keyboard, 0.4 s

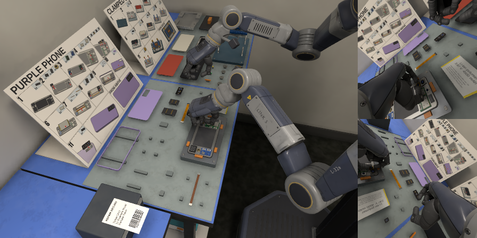R 56 568 785, 0 100 0, -96 0 -27, 9, tips 17 30 107, 18 65 108, 7 43 74, -10 40 66, -21 39 60. L 60 617 596, 1 100 0, 95 -1 -30, 4, tips 18 -32 106, 19 -58 107, 7 -44 64, -10 -41 57, -21 -41 52. Base. Camera 636, -2 71 71, 100 3 0

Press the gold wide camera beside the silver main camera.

L> z10 thumb -1 3 0 index -2 -5 0 middle -1 1 8 ring 0 1 4 little -1 2 5
